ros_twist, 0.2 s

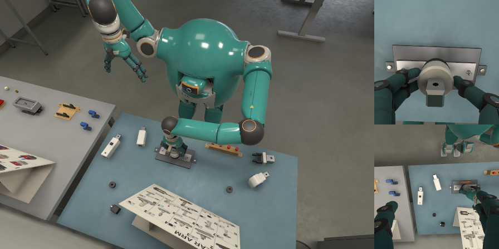R 290 -233 427, 0 0 -100, 0 100 0, 126, tips 0 -75 146, 12 74 147, -12 74 147. L 390 -33 58, 1 1 -100, -2 -100 -1, 50, tips 0 34 145, 12 -34 146, -12 -33 146. Base. Camera 760 155 967, -50 -16 -85, -28 96 -1

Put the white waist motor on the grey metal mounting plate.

right_twist: {linear: {x: 0.000, y: 0.000, z: 0.000}, angular: {x: 0.00, y: 0.00, z: 0.00}}
right_gripper: {position: 0.126}
right_thumb: {thumb_x: 0.000, thumb_y: 0.000, thumb_z: 0.000}
right_index: {index_x: 0.000, index_y: 0.000, index_z: 0.000}
right_middle: {middle_x: 0.000, middle_y: 0.000, middle_z: 0.000}
left_twist: {linear: {x: -0.001, y: 0.001, z: -0.002}, angular: {x: 0.00, y: 0.00, z: 0.00}}
left_gripper: {position: 0.061}
left_thumb: {thumb_x: 0.000, thumb_y: 0.043, thumb_z: 0.001}
left_index: {index_x: 0.000, index_y: -0.033, index_z: 0.000}
left_middle: {middle_x: 0.000, middle_y: -0.033, middle_z: 0.000}
cmd_vel: {linear: {x: 0.000, y: 0.000}, angular: {z: 0.00}}
